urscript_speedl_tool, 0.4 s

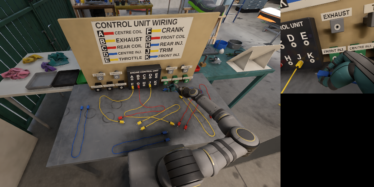R 194 626 583, -80 58 14, 17 0 98, 3, tips 13 29 104, 13 51 105, 6 37 53. Base. Head -8 49. Camera 707, 0 75 66, 100 0 0

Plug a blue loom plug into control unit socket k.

speedl(in_tool([0.027, -0.002, 0.028, -0.54, 0.00, 0.39]), a=5)
rq_move(255)
set_thumb([0.000, -0.002, 0.003])
set_index([0.000, 0.002, 0.003])
set_middle([0.000, 0.000, 0.000])
set_base([0.000, 0.000, 0.000])
set_head([0.00, 0.00])
